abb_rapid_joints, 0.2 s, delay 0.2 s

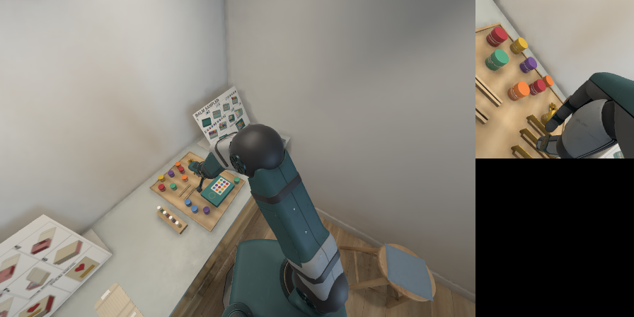R joints -50 38 112 -15 -18, 437 455 120, 25 1 -97, 43 89 12, 1, tips 15 35 125, 16 58 125, 6 44 74. Torso joints 689. Base. Head 9 51. Camera 15 185 815, 62 10 -78, 16 -99 0
MoveAbsJ [-49.9,37.8,111.7,-15.1,-17.8], vmax, fine, tool0;
g_MoveTo 1.1;
Set_thumb [15.1,35.0,124.7];
Set_index [16.0,58.3,125.0];
Set_middle [5.8,43.9,73.9];
Set_torso [689.2];
Set_base [0.0,0.0,0.0];
Set_head [9.1,51.0];

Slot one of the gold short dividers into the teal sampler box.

MoveAbsJ [-45.1,47.1,102.4,-15.9,-21.2], vmax, fine, tool0;
g_MoveTo 1.4;
Set_index [15.9,58.7,125.1];
Set_middle [5.7,43.8,73.7];
